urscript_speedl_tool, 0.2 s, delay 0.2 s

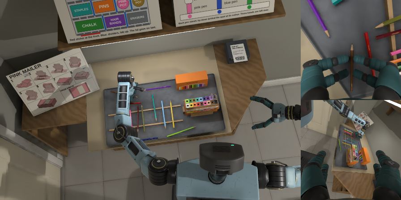R 327 1411 506, -87 45 20, -5 -49 87, 112, tips 19 -66 131, 19 66 131, -19 66 131, -19 -66 131. L -286 1705 748, 0 100 0, -28 0 -96, 8, tips 19 12 109, 19 -12 109, -19 -12 109, -19 12 109. Base. Camera 1729, -10 92 38, 99 10 0

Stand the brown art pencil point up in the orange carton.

speedl(in_tool([0.000, 0.000, 0.000, 0.00, 0.00, 0.00]), a=5) # right
rq_move(0) # right
set_thumb([0.000, 0.000, 0.000]) # right
set_index([0.000, 0.000, 0.000]) # right
set_middle([0.000, 0.000, 0.000]) # right
set_ring([0.000, 0.000, 0.000]) # right
speedl(in_tool([-0.004, -0.002, 0.057, 0.00, 0.00, 0.00]), a=5) # left
rq_move(237) # left
set_thumb([0.000, 0.000, 0.000]) # left
set_index([0.000, 0.000, 0.000]) # left
set_middle([0.000, 0.000, 0.000]) # left
set_ring([0.000, 0.000, 0.000]) # left
set_base([0.000, 0.000, 0.00])
